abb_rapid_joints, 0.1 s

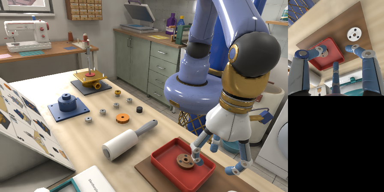R joints -30 40 16 82 -12 60 19, 467 350 90, 0 -1 -100, 87 50 0, 57, tips 0 -37 147, 32 18 146, -32 18 146. Torso joints 558. Base. Camera 801 448 410, -60 -64 -48, -75 65 6
MoveAbsJ [-30.3,40.2,16.2,81.6,-12.1,60.2,18.8], vmax, fine, tool0;
g_MoveTo 57.0;
Set_thumb [0.0,-36.8,146.8];
Set_index [31.8,18.1,146.4];
Set_middle [-31.6,17.7,146.5];
Set_torso [558.4];
Set_base [0.0,0.0,0.0];

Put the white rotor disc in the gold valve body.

MoveAbsJ [-33.5,41.9,14.2,78.1,-10.6,61.1,28.1], vmax, fine, tool0;
g_MoveTo 57.2;
Set_thumb [0.0,-36.7,146.9];
Set_index [31.1,17.7,146.4];
Set_middle [-31.0,17.1,146.5];
Set_base [0.1,0.0,0.0];
